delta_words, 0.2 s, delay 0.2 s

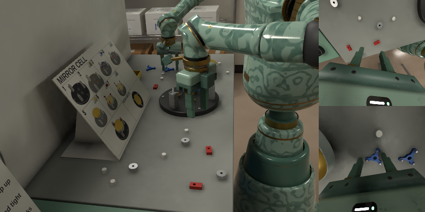R 6 574 1441, 0 100 0, -99 0 11, 54. L 70 431 766, 0 100 0, 70 0 72, 46. Base. Camera 587, -4 48 88, 100 8 0

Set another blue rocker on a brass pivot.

R away 1 tipaway 0 close 45 L right 0
